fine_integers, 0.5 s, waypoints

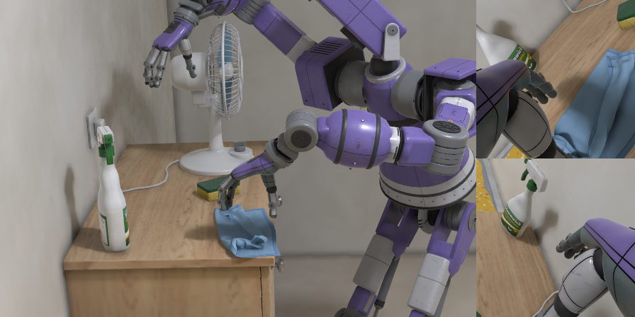R 518 -305 1252, 0 0 -100, 100 0 0, 96, tips 15 -12 123, 21 106 124, 4 106 125, -13 107 122. L 605 44 1035, 7 -6 -100, -42 90 -9, 88, tips 15 5 124, 21 -98 125, 4 -98 125, -13 -99 122. Camera 1671 1202 1693, -63 -70 -33, -73 68 -4
51771,-30528,125164,-22217,-22210,1,9600,1492,-1201,12307,2112,10563,12425,394,10632,12533,-1256,10666,12163,60528,4414,103527,-6633,30132,-1187,8783,1454,471,12407,2088,-9821,12523,406,-9803,12508,-1261,-9897,12175

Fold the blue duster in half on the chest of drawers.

51771,-30536,125173,-22220,-22212,-3,9600,1492,-1200,12307,2112,10562,12425,393,10631,12533,-1256,10666,12164,60411,3377,103369,-12011,28597,-2255,8754,1462,461,12411,2082,-9872,12519,411,-9823,12507,-1257,-9918,12172
